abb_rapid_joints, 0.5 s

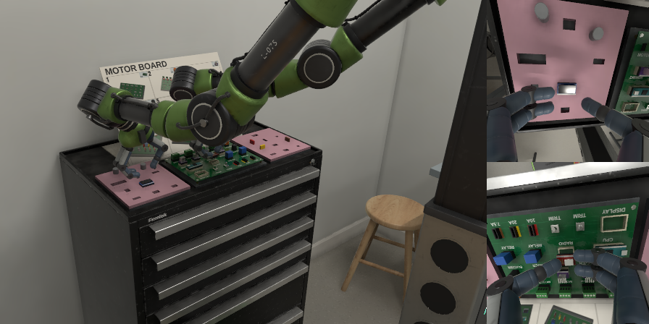R joints -31 40 43 -35 -110 -55, 588 11 48, -1 -7 -100, 14 99 -7, 16, tips 0 -17 130, 12 16 130, -12 16 131. L joints 10 30 60 46 -105 76, 619 224 52, -2 -14 -99, -17 -98 14, 35, tips 0 27 129, 12 -26 130, -12 -26 131. Torso joints 827. Base. Camera -286 844 593, 61 -67 -43, -73 -68 3
T_ROB_R: MoveAbsJ [-31.3,40.2,42.6,-34.8,-110.2,-55.0], vmax, fine, tool0;
T_ROB_R: g_MoveTo 15.6;
T_ROB_R: Set_thumb [0.0,-17.1,129.5];
T_ROB_R: Set_index [11.5,15.7,130.2];
T_ROB_R: Set_middle [-11.5,15.6,130.8];
T_ROB_L: MoveAbsJ [10.4,30.1,59.6,46.2,-104.7,75.8], vmax, fine, tool0;
T_ROB_L: g_MoveTo 35.2;
T_ROB_L: Set_thumb [0.0,26.7,129.1];
T_ROB_L: Set_index [11.5,-25.6,130.4];
T_ROB_L: Set_middle [-11.5,-25.7,130.6];
Set_torso [827.4];
Set_base [0.0,0.0,0.0];

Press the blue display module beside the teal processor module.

T_ROB_R: MoveAbsJ [-31.5,39.9,42.0,-34.8,-108.9,-54.5], vmax, fine, tool0;
T_ROB_R: g_MoveTo 0.5;
T_ROB_R: Set_thumb [0.0,-9.2,125.6];
T_ROB_R: Set_index [11.5,12.6,128.9];
T_ROB_R: Set_middle [-11.5,9.5,127.9];
T_ROB_L: MoveAbsJ [10.6,29.6,59.3,46.1,-103.6,75.4], vmax, fine, tool0;
T_ROB_L: g_MoveTo 35.4;
T_ROB_L: Set_thumb [0.0,26.7,129.0];
T_ROB_L: Set_index [11.5,-25.8,130.5];
T_ROB_L: Set_middle [-11.5,-25.9,130.7];
Set_base [0.2,0.0,0.0];
